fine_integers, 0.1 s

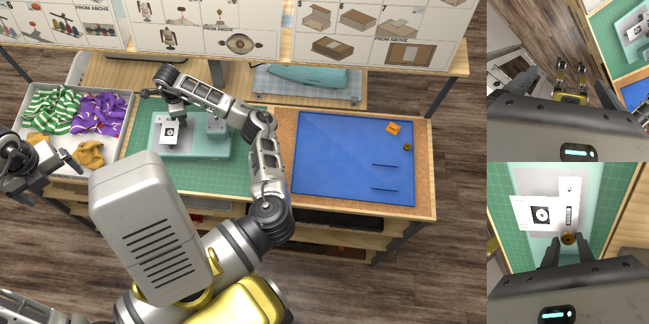R 546 -250 105, -1 0 -100, 90 -43 -1, 31. L 386 118 422, 0 0 -100, 0 -100 0, 110. Base. Camera -152 -64 1236, 36 -20 -91, -60 -80 -7
54640,-24978,10506,-26508,-16747,96,3143,38640,11840,42183,31410,28,15,11000,0,0,0

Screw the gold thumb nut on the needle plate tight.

54658,-24977,10502,-21579,-22774,107,3143,38627,11831,42189,31411,27,16,11000,-17,2,2
